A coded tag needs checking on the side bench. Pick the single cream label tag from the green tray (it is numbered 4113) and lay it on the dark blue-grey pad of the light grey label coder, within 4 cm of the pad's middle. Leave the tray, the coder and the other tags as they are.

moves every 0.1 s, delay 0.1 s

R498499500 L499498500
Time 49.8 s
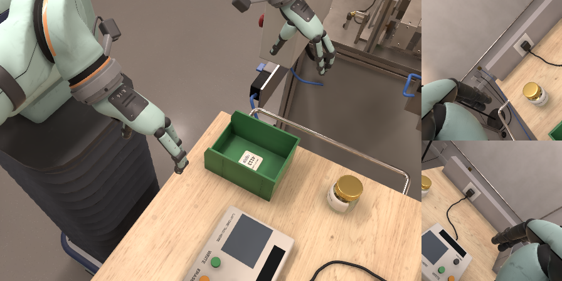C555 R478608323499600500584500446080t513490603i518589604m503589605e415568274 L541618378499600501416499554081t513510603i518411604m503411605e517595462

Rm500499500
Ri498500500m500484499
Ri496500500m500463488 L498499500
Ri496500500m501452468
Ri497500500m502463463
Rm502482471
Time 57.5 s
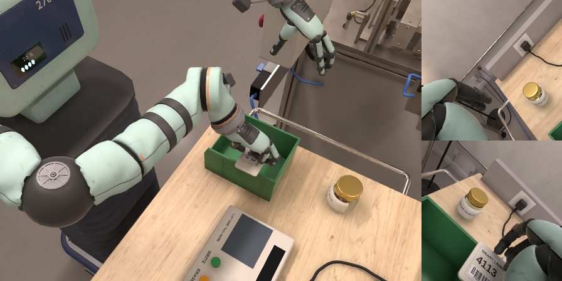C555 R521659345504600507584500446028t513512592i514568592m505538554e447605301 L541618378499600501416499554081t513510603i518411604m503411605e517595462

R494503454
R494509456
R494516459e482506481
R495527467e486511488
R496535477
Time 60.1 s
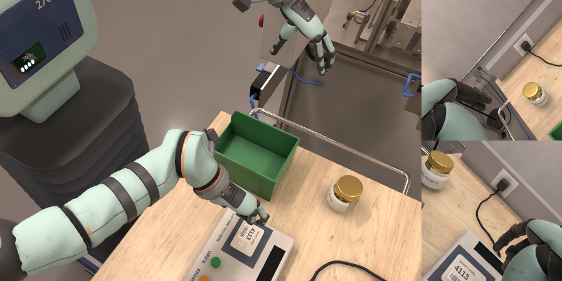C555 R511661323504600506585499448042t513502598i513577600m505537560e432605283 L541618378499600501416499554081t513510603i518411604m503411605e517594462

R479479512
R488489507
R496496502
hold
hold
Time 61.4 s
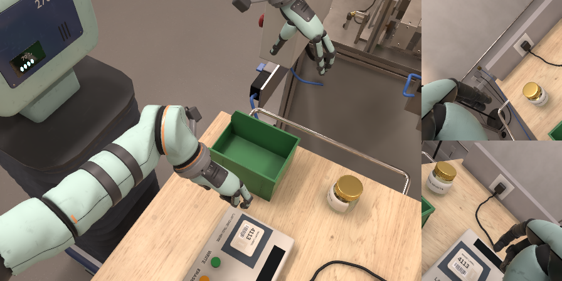C555 R506655326504600507585500448042t513502599i512577600m505536562e431601282 L541618378499600501416499554081t513510603i518411604m503411605e517595462

done
